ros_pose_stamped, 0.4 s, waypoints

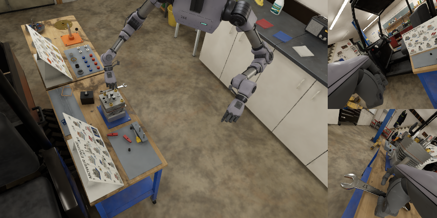R 309 -441 3, 4 5 -100, 73 68 7, 16, tips 15 25 108, 23 69 110, 5 43 75, -11 40 66, -27 37 60. L 436 359 270, 32 -14 -94, -94 9 -34, 0, tips 21 -44 80, 20 -47 125, 5 -44 74, -11 -40 66, -27 -37 60. Base. Camera 1263 269 1256, -59 -19 -78, -41 91 9
right_pose: {position: {x: 0.3086, y: -0.4413, z: 0.0026}, orientation: {x: 0.397, y: 0.917, z: 0.034, w: 0.009}}
right_gripper: {position: 0.0163}
right_thumb: {thumb_x: 0.0154, thumb_y: 0.0248, thumb_z: 0.1084}
right_index: {index_x: 0.0229, index_y: 0.0690, index_z: 0.1097}
right_middle: {middle_x: 0.0050, middle_y: 0.0431, middle_z: 0.0747}
right_ring: {ring_x: -0.0113, ring_y: 0.0398, ring_z: 0.0655}
right_little: {little_x: -0.0270, little_y: 0.0374, little_z: 0.0597}
left_pose: {position: {x: 0.4355, y: 0.3591, z: 0.2702}, orientation: {x: -0.653, y: 0.736, z: -0.163, w: 0.075}}
left_gripper: {position: 0.0000}
left_thumb: {thumb_x: 0.0211, thumb_y: -0.0443, thumb_z: 0.0803}
left_index: {index_x: 0.0204, index_y: -0.0474, index_z: 0.1246}
left_middle: {middle_x: 0.0050, middle_y: -0.0435, middle_z: 0.0741}
left_ring: {ring_x: -0.0113, ring_y: -0.0402, ring_z: 0.0661}
left_little: {little_x: -0.0269, little_y: -0.0372, little_z: 0.0599}
base: {forward: 0.0000, left: 0.0000, turn_left: 0.000}

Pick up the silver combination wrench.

right_pose: {position: {x: 0.3086, y: -0.4414, z: -0.0004}, orientation: {x: 0.409, y: 0.912, z: 0.034, w: 0.010}}
right_gripper: {position: 0.0145}
right_thumb: {thumb_x: 0.0155, thumb_y: 0.0261, thumb_z: 0.1074}
right_index: {index_x: 0.0218, index_y: 0.0637, index_z: 0.1077}
right_middle: {middle_x: 0.0050, middle_y: 0.0431, middle_z: 0.0727}
right_ring: {ring_x: -0.0116, ring_y: 0.0395, ring_z: 0.0649}
right_little: {little_x: -0.0270, little_y: 0.0374, little_z: 0.0577}
left_pose: {position: {x: 0.4355, y: 0.3592, z: 0.2702}, orientation: {x: -0.654, y: 0.735, z: -0.163, w: 0.075}}
left_thumb: {thumb_x: 0.0211, thumb_y: -0.0448, thumb_z: 0.0807}
left_index: {index_x: 0.0205, index_y: -0.0473, index_z: 0.1250}
left_middle: {middle_x: 0.0050, middle_y: -0.0435, middle_z: 0.0740}
left_ring: {ring_x: -0.0113, ring_y: -0.0402, ring_z: 0.0660}
left_little: {little_x: -0.0270, little_y: -0.0372, little_z: 0.0598}
base: {forward: 0.0000, left: -0.0002, turn_left: 0.000}
